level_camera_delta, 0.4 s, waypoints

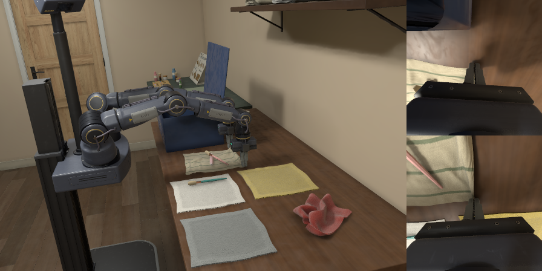R 135 693 1529, 0 100 0, 98 0 18, 2. L 86 693 1769, 0 100 0, 98 0 18, 2. Base. Camera 711, -3 33 94, 100 8 0

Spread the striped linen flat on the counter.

R501500501500500500524 L500500500500500500524
